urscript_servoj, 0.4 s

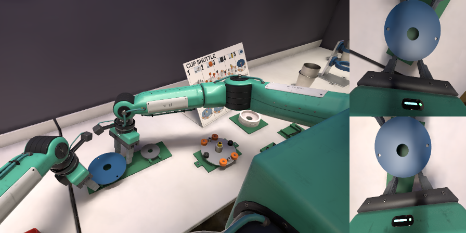R joints 76 -11 -89 59 -94 76 -43, 574 241 899, -9 23 -97, 93 37 0, 57. L joints 58 71 -70 110 84 -71 -32, 522 370 899, 9 -23 -97, -93 -37 0, 57. Torso joints 664. Base. Camera 78 286 1471, 68 -36 -64, -47 -88 0
servoj([1.3283, -0.2006, -1.5455, 1.0246, -1.6465, 1.3208, -0.7434]) # right
rq_move(123) # right
servoj([1.0058, 1.2473, -1.2194, 1.9208, 1.4731, -1.2379, -0.5620]) # left
rq_move(124) # left
set_torso([0.664])
set_base([0.000, 0.000, 0.0000])

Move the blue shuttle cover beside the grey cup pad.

servoj([1.3287, -0.2026, -1.5414, 1.0279, -1.6425, 1.3193, -0.7380]) # right
rq_move(124) # right
servoj([1.0074, 1.2458, -1.2163, 1.9241, 1.4803, -1.2362, -0.5670]) # left
rq_move(125) # left
set_base([0.000, 0.000, 0.0003])
